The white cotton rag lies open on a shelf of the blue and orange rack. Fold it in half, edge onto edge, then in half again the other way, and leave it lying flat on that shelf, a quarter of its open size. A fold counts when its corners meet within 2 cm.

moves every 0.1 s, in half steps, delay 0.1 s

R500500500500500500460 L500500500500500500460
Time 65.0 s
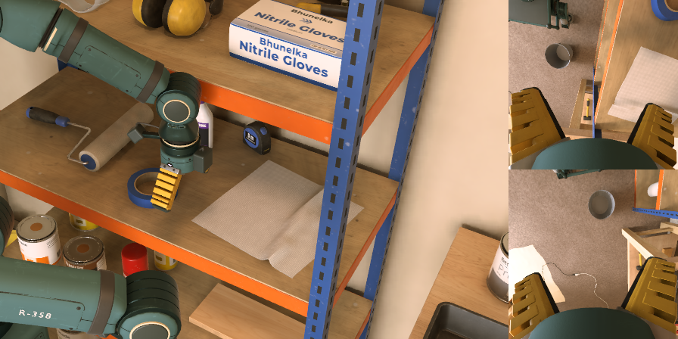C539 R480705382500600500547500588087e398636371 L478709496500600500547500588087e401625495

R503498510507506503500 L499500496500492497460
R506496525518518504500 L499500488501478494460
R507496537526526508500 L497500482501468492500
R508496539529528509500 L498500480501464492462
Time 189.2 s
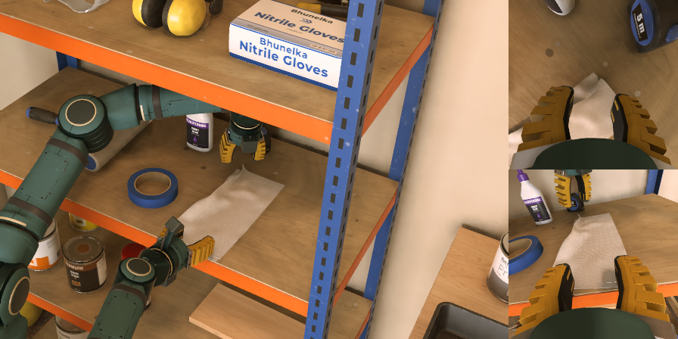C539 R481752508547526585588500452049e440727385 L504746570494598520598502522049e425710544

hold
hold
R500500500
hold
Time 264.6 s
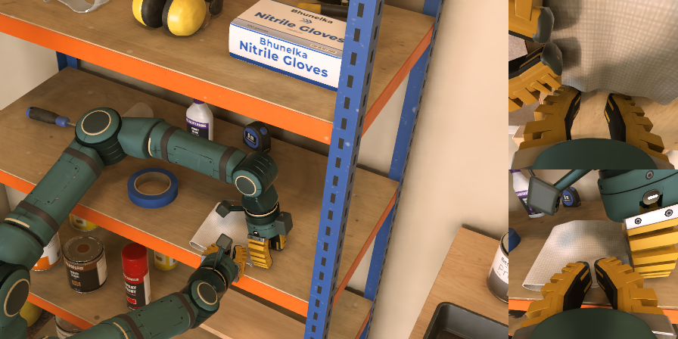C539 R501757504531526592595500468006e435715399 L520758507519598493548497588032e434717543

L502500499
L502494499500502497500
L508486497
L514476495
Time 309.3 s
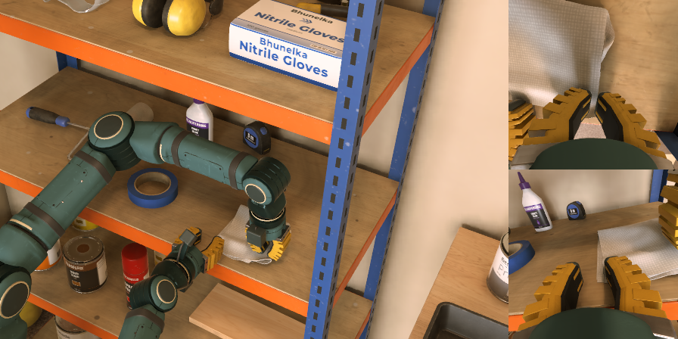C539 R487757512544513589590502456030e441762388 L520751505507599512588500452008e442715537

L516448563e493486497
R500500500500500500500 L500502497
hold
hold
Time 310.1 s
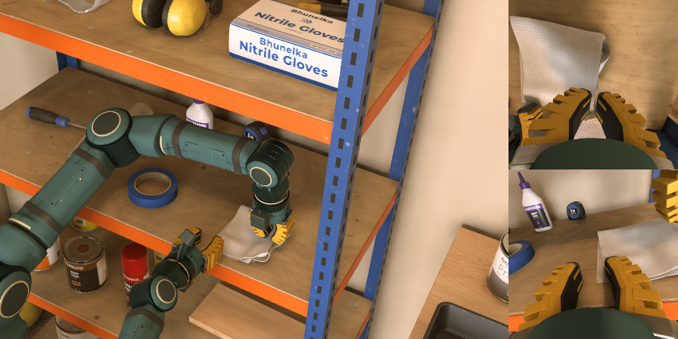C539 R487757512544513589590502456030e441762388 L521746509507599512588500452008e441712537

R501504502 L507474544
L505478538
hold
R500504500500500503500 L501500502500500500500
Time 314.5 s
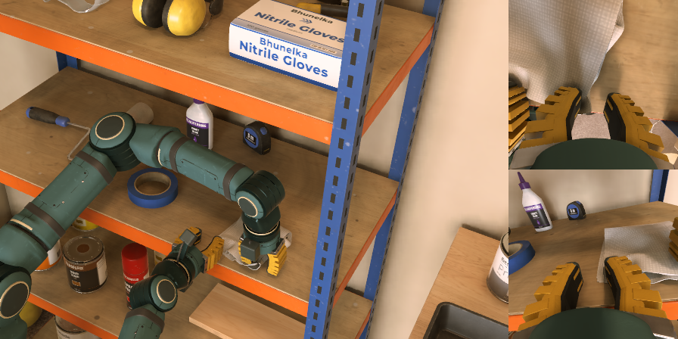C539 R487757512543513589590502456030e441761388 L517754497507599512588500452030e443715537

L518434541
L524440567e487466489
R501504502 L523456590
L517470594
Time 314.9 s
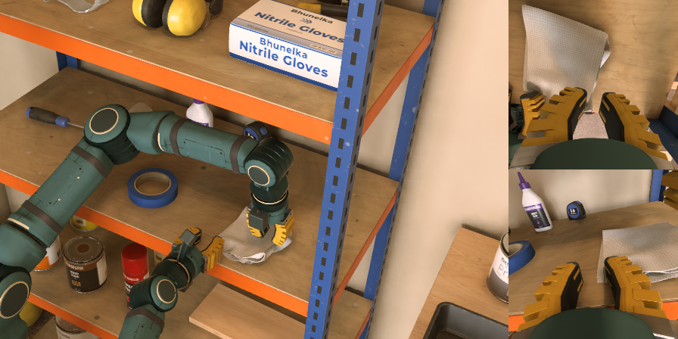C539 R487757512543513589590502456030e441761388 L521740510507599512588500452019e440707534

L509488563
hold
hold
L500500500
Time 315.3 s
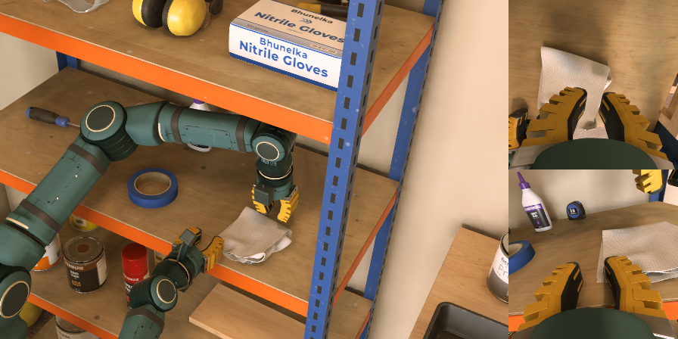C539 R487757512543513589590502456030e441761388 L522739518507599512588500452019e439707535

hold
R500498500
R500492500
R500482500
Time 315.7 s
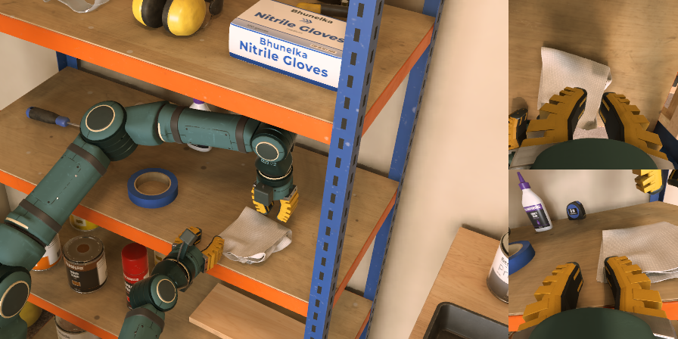C539 R487757512544514589590502456030e441761388 L522739518507599512588500452019e439707535

R500474497498502501516
R500472490
R499476486500500500500
R501486487
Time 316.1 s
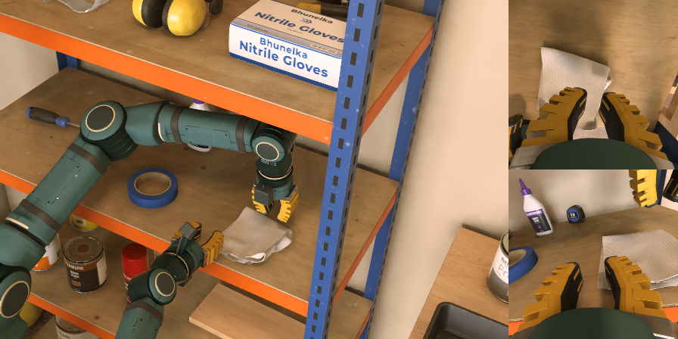C539 R487752511544514589589503455030e442757388 L522739518507599512588500452019e439707535

hold
hold
hold
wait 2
R501504509500500500480 L500500500500500500488
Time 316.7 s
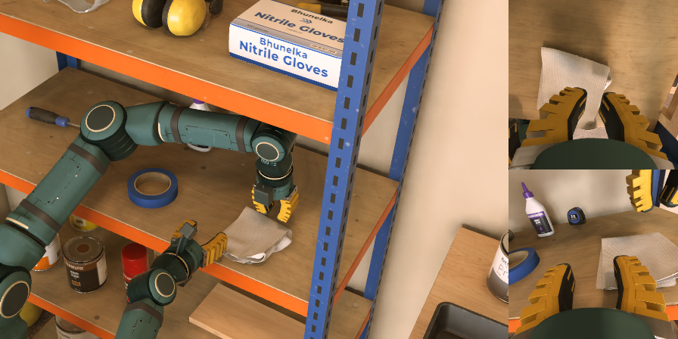C539 R487751510544514589589503455048e442756386 L522739518507599512588500452019e439707535

R503510515 L496502498
R503516518 L475516483
R501518512 L452530468
R499518506 L442538461e460500524
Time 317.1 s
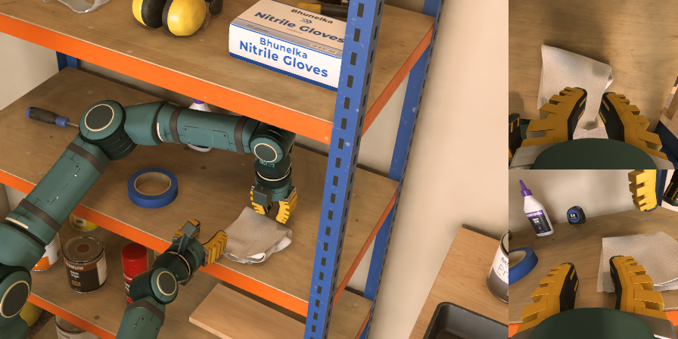C539 R488753512544514589590503456032e442757388 L520740517507599512588500452019e438707536

R498516501 L447538464e466504522
R500514500 L461540474e479510518
R500512500 L474538482
R500510500 L483536487
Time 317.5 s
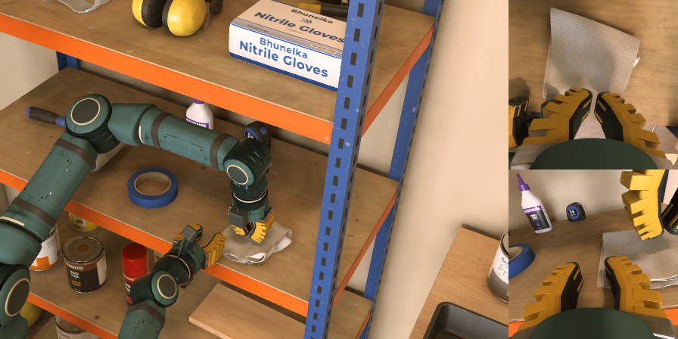C539 R488756513544514589590503455030e441760389 L509749509507599512588500452006e430707541

R503508500 L490532493
R500506500 L495526496
R500506500 L498522497
L499520498
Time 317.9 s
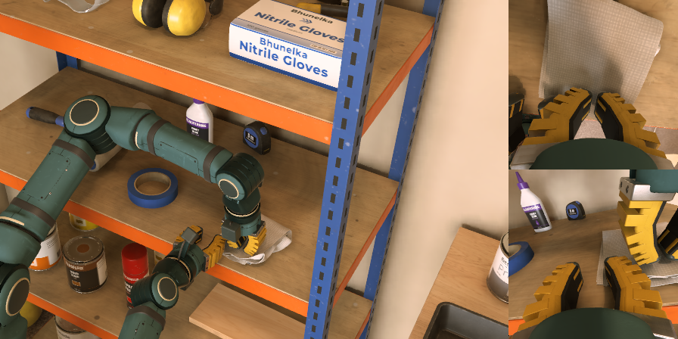C539 R488757513544514589590502456030e441761389 L507754508507599512588500452006e430709542

L500516500
L501510502
hold
L500502500
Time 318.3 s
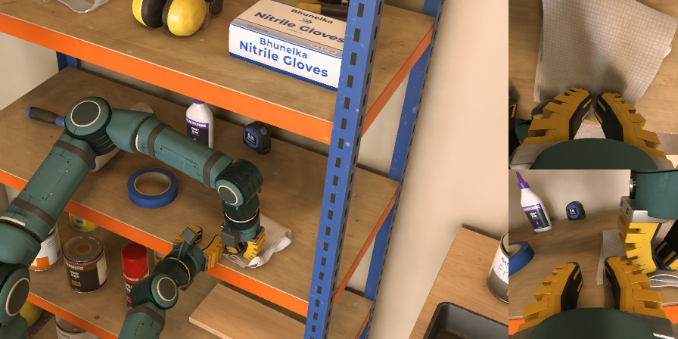C539 R488757513544514589590502456030e441761389 L507758508507599512588500452006e430710542

hold
L500498500
L500484500
L503466500
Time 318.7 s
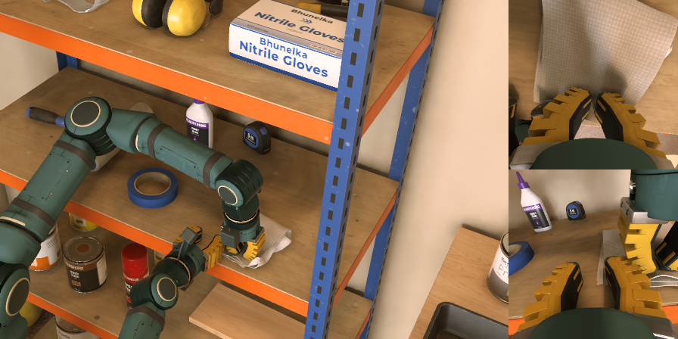C539 R488757513544514589590502456030e441761389 L507757507507599512588500452006e430709542

L505452496e503484490
L508448494500500500534e508484487
L518454484
L530464476
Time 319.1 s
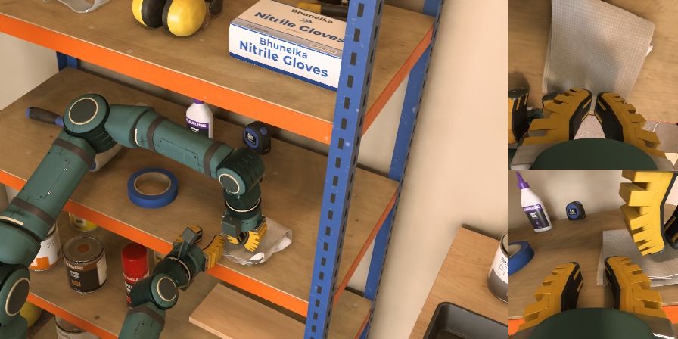C539 R488757513544514589590502456030e441761389 L508749507507599512588500452006e430707540

L544476465
L547488463
L534496473
L515500489
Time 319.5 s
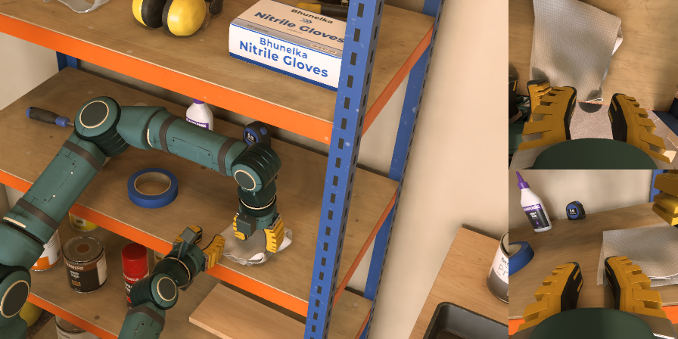C539 R488757513544514589590502456030e441761389 L515743501506599512588500452042e438705534

hold
hold
L500502500
hold
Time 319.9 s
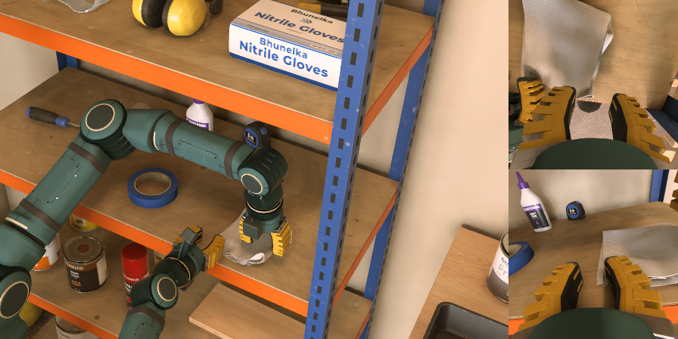C539 R488757513544514589590502456030e441761389 L517743499507599512588500452042e440705533

hold
hold
L500522500e503514508
L498542501501500502500e504522512
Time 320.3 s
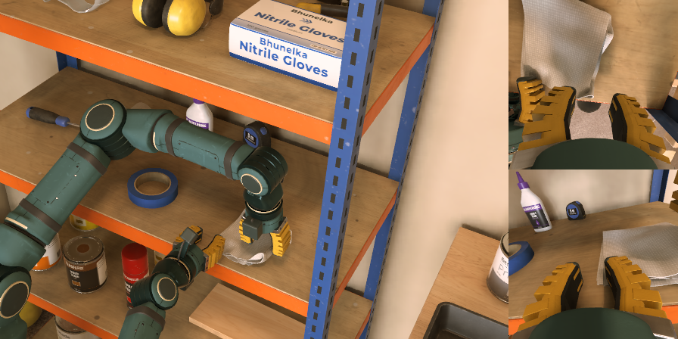C539 R488757513544514589590502456030e441761389 L517744499507599512588500452042e440705534

L497550502
L497540502500500500486
L497528502
L498518501
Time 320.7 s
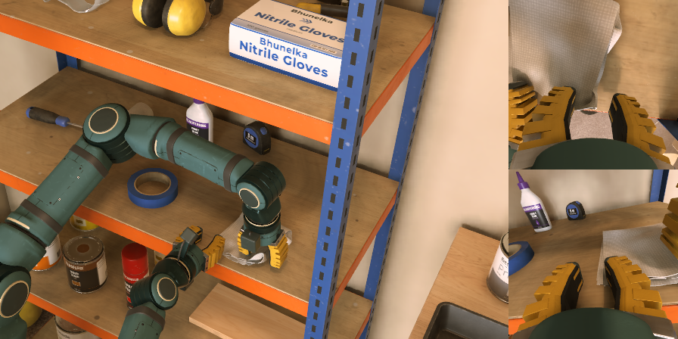C539 R488757513544514589590502456030e441761389 L516753500506599512588500452042e440709536

L500508500
hold
hold
L502500499500500500481
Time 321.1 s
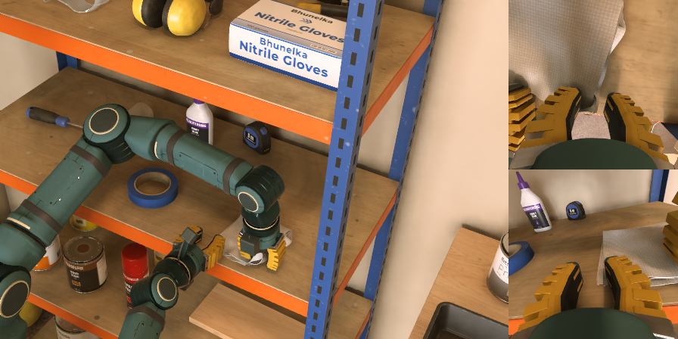C539 R488757513544514589590502456030e441761389 L516754500506599512588500452031e440709536

hold
hold
hold
L500500500500500500493
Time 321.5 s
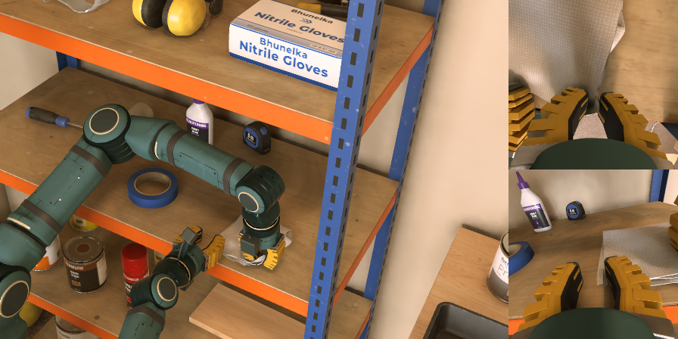C539 R488757513544514589590502456030e441761389 L516754499506599512588500452014e440709536

L500500500500500500493
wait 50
L501500502
L500500503
hold
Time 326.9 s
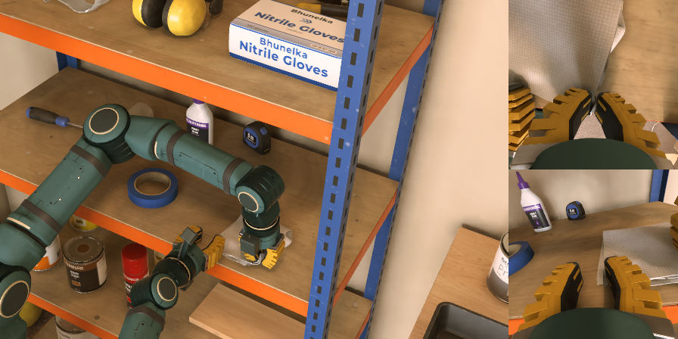C539 R488757513544514589590502456030e441761389 L516754500506599512588500452007e440709536

L498498501
L498498501
L497496502
L495488506
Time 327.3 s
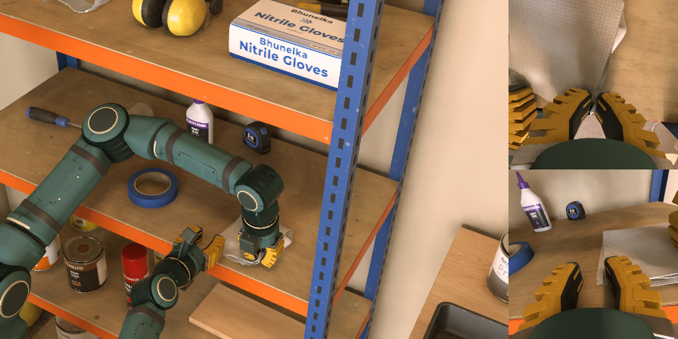C539 R488757513544514589590502456030e441761389 L516753500506599512588500452007e440709536

L495476511
L495472514
L493472515e490494503
L490474517
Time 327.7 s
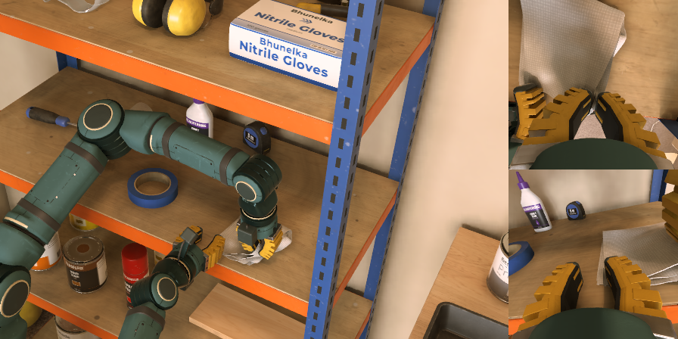C539 R488757513544514589590502456030e441761389 L515748502506599512588500452007e437706536

L490476520
L491478521
L491480521
L494488512
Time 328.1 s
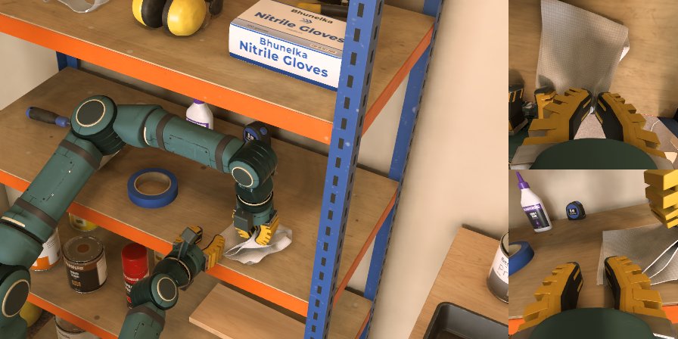C539 R488757513544514589590502456030e441761389 L512743507507599512588500452007e434705537

L498496504
hold
L501500502
L500500503
L497500510
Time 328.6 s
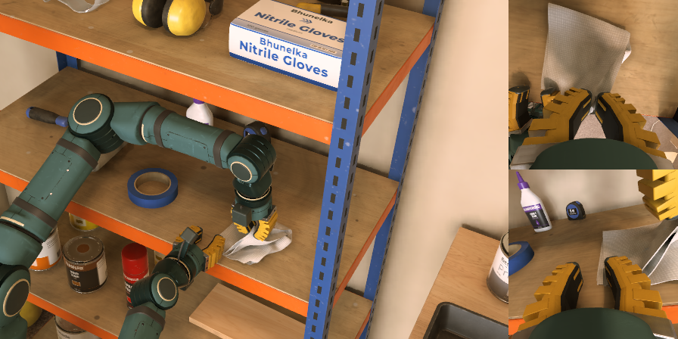C539 R488757513544514589590502456030e441761389 L512743507506599512588500452007e433704537

R501502502500502503500 L493500517
R500492500 L491500521
R499482498 L491500519
R496474491 L494500512
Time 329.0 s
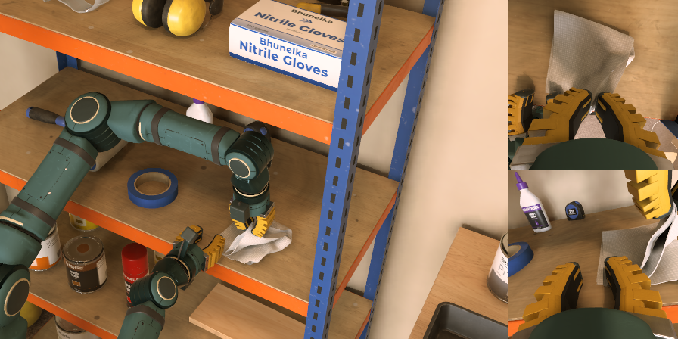C539 R488757513544514588589503455030e441761389 L511742510506599512588500452007e431704538

R491476481
R487484465
R485492452500500500530
R497498445
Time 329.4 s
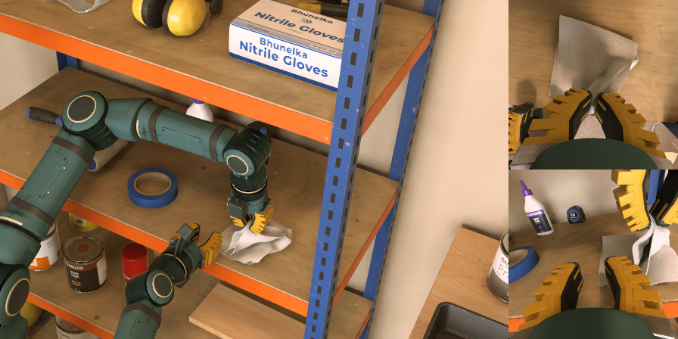C539 R486752509544514588589503455030e441758385 L510742512506599512588500452007e430704539

R518502447
R545504450499498498500
R564508451
R574508452499500498500
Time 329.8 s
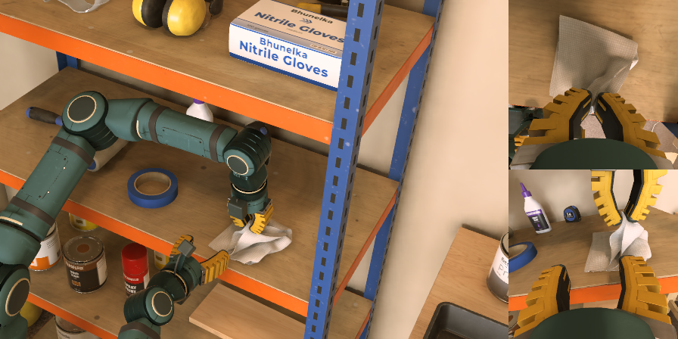C539 R491752497544514589589502455062e441752374 L510742512506599512588500452007e430704539

R570506457499500498500
R546502472
R519500486499500498500
hold
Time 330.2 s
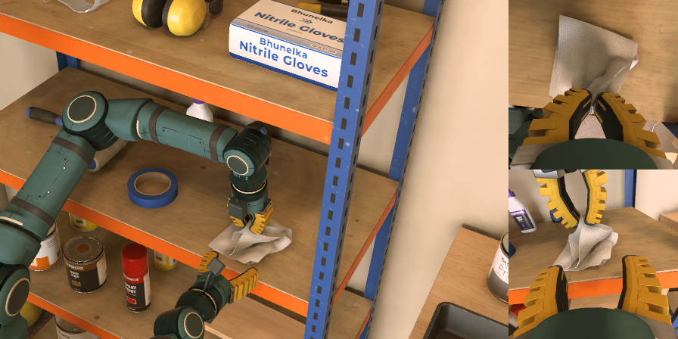C539 R502753489544514589589501455062e440743372 L510742512506599512588500452007e430704539

hold
R504502519500500500478
R507502537
R508504546499500498500
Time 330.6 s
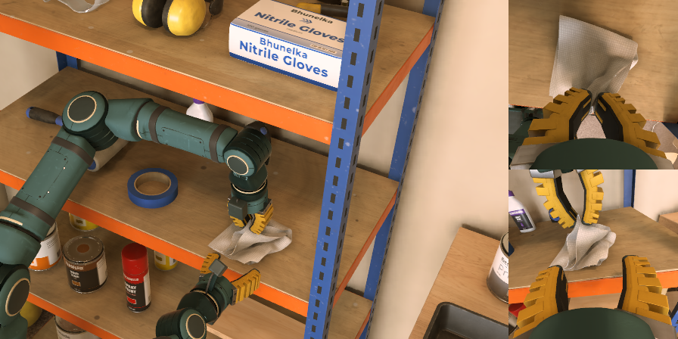C539 R503754490544514589589501455062e441742373 L510742511506599512588500452007e430704539

R509506536
R509508526
R506512518
R504514509
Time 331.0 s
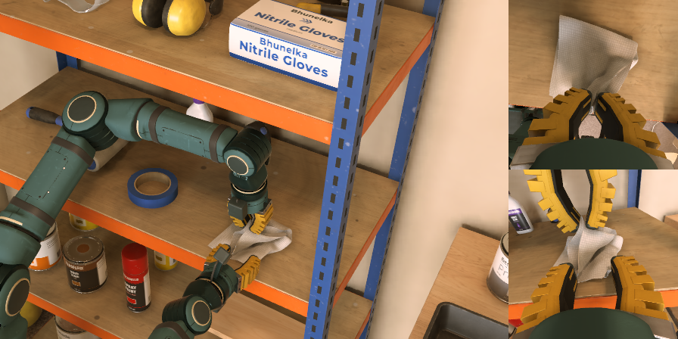C539 R505755498544514588589500455042e442743382 L510742512506599512588500452007e430704539

R502516503
hold
R500504500
hold
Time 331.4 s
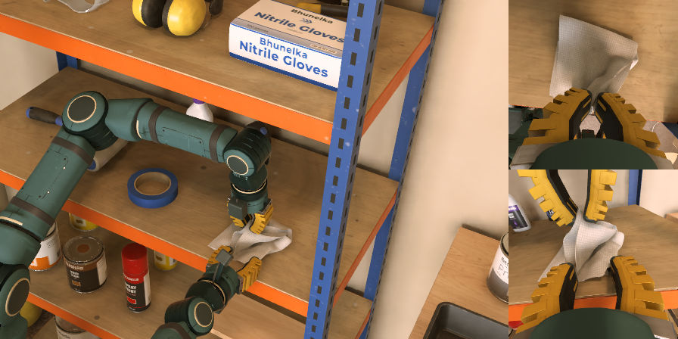C539 R505758499544514588589500455042e442745383 L510742512506599512588500452007e430704539

hold
hold
R501500502502500499486
R501500502502500499470
R502502503
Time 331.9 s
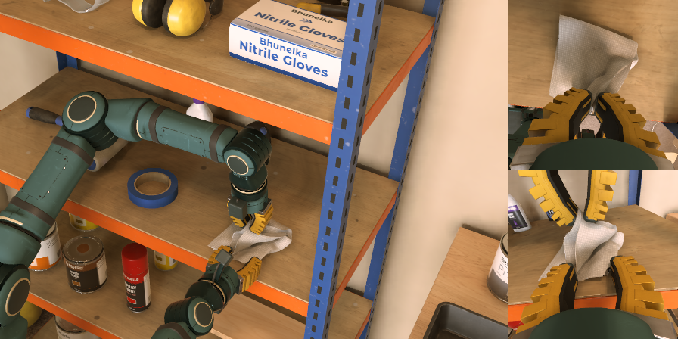C539 R505757499544514589589500455042e442746383 L510742512506599512588500452007e430704539

R501500502500500500462
R500500503
R498500501
R497500502
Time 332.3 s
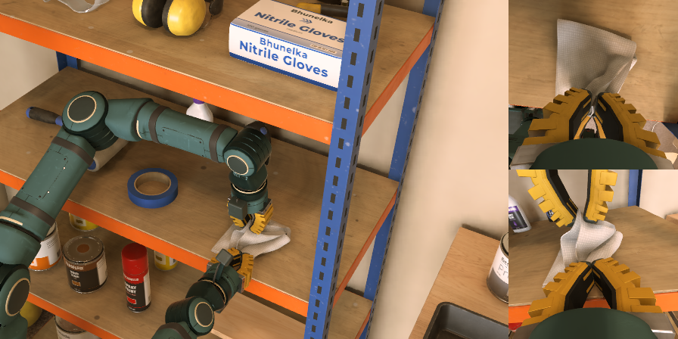C539 R506757500545514589589500455000e442746383 L510742512506599512588500452007e430704539

hold
R497500502
hold
R498496501
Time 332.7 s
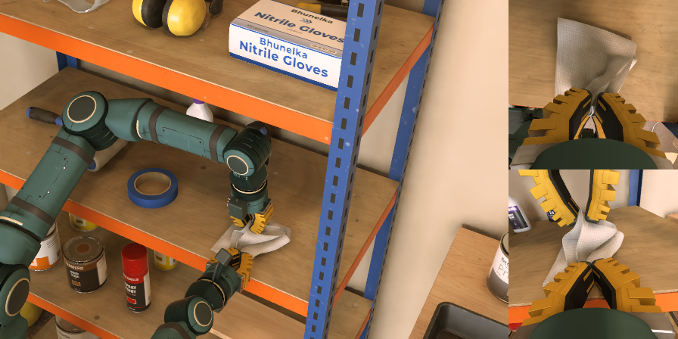C539 R505758500544514589589500455000e442747383 L510742511506599512588500452007e430704539

R500490500
R498484501
R496482501
R496478501
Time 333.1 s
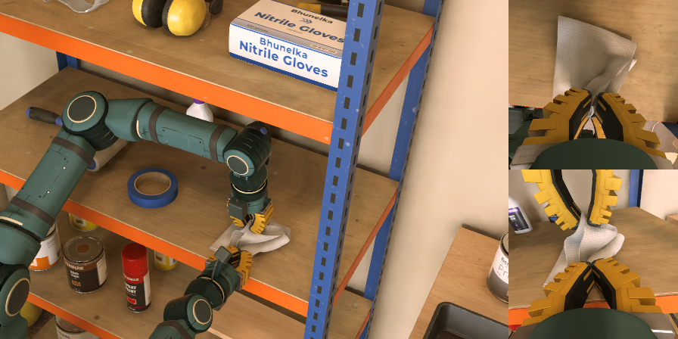C539 R505755500545514589589500455000e442744383 L510742512506599512588500452007e430704539

R496478501
R497480502
R497486502
R498492501
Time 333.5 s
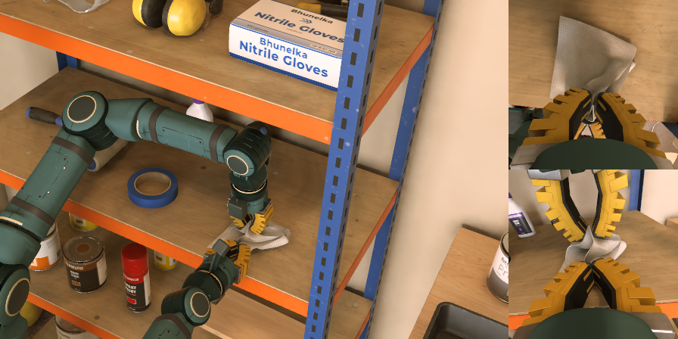C539 R504751501545514589589500455000e442741383 L510742512506599512588500452007e430704539

hold
hold
hold
R495494504500508500500e502546499
R492490506500516500500e502580506
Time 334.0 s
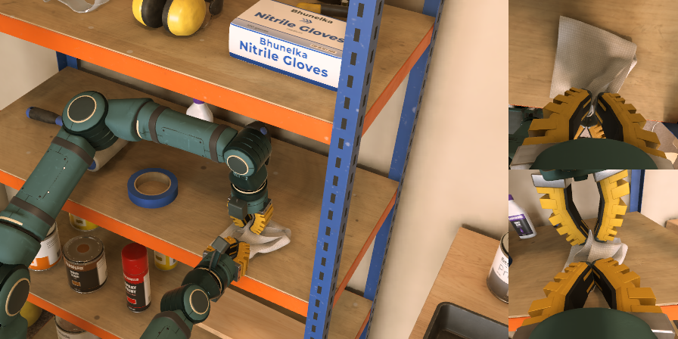C539 R504751501545514588589500455000e442744383 L510742512506599512588500452007e430704539

R491488504501522502500
R495486504500522500500
R500500500500500500500
R502506499500490500500
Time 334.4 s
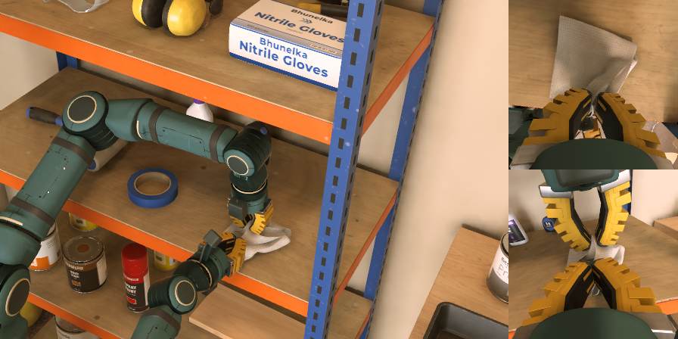C539 R502748502556514582583500444000e442754385 L510742511506599512588500452007e430704539

hold
R498502501
hold
hold
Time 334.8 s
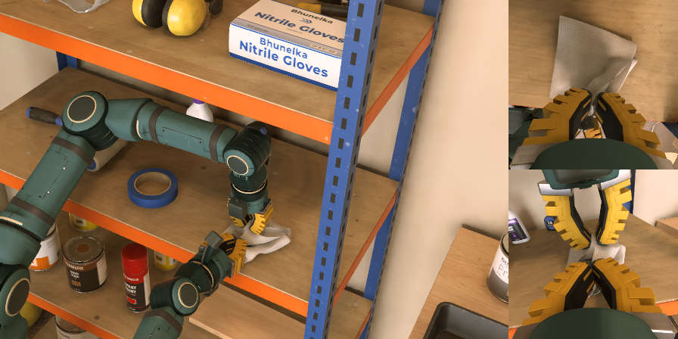C539 R502749501552514584585500448000e442753384 L510742512506599512588500452007e430704539

R496492505500516500500
R491484509500532500500e497546530
R490482507500534500500e498522528
R494482505502526499500e501494522 L500500500
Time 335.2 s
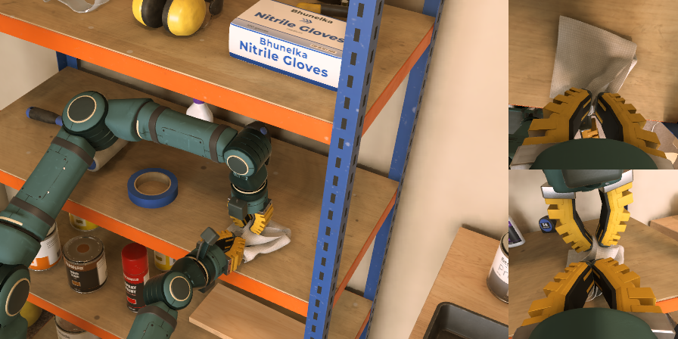C539 R501747502563514577578500437000e442758388 L510743512506599512588500452007e430704539

R497488502502516499500
hold
hold
hold
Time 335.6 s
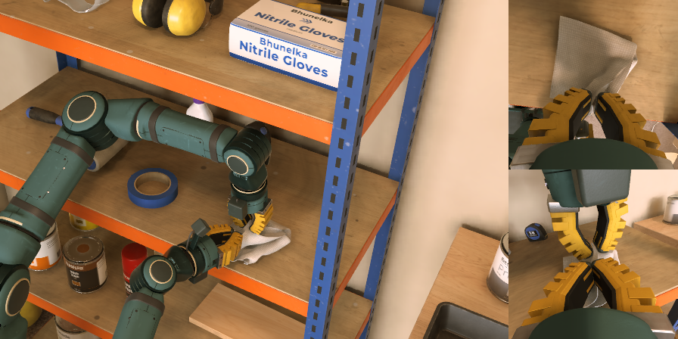C539 R501746503570513570571500430000e442757390 L510743512506599512588500452007e430704539

hold
R494506475498486501540
R489514451498474501540
R498520440500470500540
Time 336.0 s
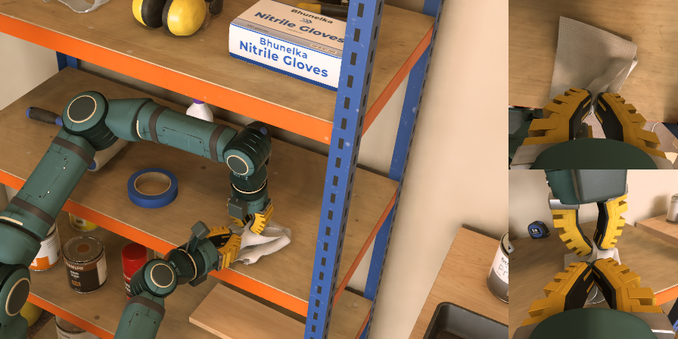C539 R499747498564514576577500436000e442756383 L510743512506599512588500452007e430704539

R506528451500470500540
R516536461498470501540
R520536466498472501540
R517522475500482500519
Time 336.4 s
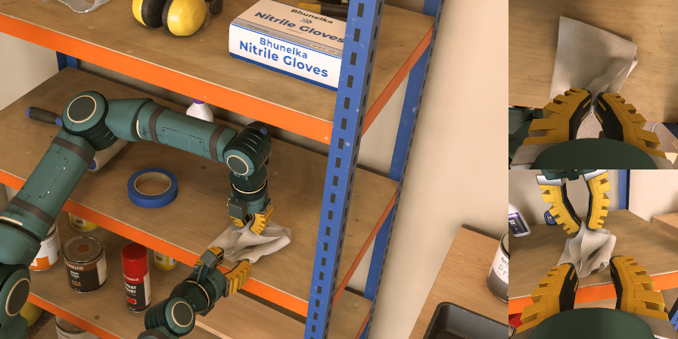C539 R501752491549515586587500451048e441750373 L510743512506599512588500452007e430704539

R507508490
hold
hold
R505494516500494500462
